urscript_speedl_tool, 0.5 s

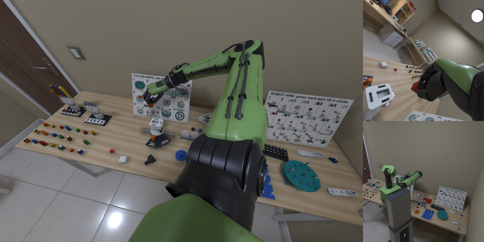R -167 437 509, -46 88 11, -82 -38 -42, 15, tips 15 31 124, 24 62 125, 6 62 125, -10 43 56. Base. Head -58 50. Camera 690, 0 77 64, 100 0 0

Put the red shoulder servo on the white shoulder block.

speedl(in_tool([-0.001, 0.003, 0.006, 0.01, 0.00, 0.00]), a=5)
rq_move(253)
set_thumb([0.000, 0.000, 0.000])
set_index([0.000, 0.000, 0.000])
set_middle([0.000, 0.000, 0.000])
set_ring([0.000, 0.000, 0.000])
set_base([0.000, 0.000, 0.186])
set_head([0.00, 0.00])
